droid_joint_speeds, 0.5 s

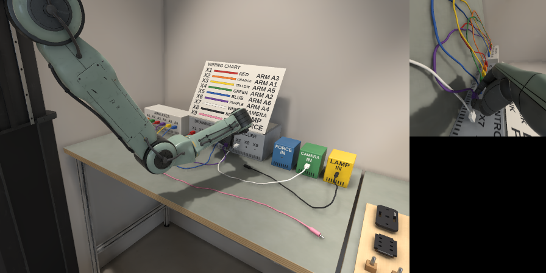R joints -53 27 77 52 -78 -120, 339 629 57, 20 67 -72, -94 34 5, 3, tips 19 41 147, 21 72 149, 8 54 76, -14 52 68. Torso joints 662. Base. Camera 514 -430 493, -24 90 -36, 96 27 4

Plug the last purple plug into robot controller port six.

[-0.01, 0.04, -0.07, 0.00, 0.02, -0.02, 1.00, -0.001, 0.000, 0.002, 0.001, -0.001, 0.001, 0.000, 0.000, 0.000, 0.000, 0.000, 0.000, 0.000, 0.000, 0.000, 0.000]
